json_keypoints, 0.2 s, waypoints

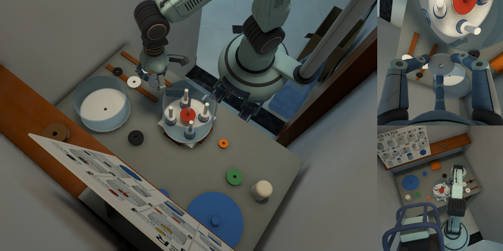R 356 -172 176, 0 -1 -100, 100 2 0, 47, tips 0 -31 146, 28 16 146, -28 15 146. Base. Camera 713 192 916, -36 -22 -91, -62 79 6
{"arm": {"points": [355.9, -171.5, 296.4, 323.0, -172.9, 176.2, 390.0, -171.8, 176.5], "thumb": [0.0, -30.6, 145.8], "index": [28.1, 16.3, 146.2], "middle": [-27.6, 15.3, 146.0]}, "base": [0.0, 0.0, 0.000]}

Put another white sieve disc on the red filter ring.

{"arm": {"points": [344.1, -52.4, 342.3, 318.4, -52.7, 222.3, 370.5, -51.8, 222.4], "thumb": [0.0, -17.5, 141.7], "index": [8.5, 5.4, 137.8], "middle": [-7.6, 8.3, 139.0]}, "base": [0.0, -0.2, 0.000]}
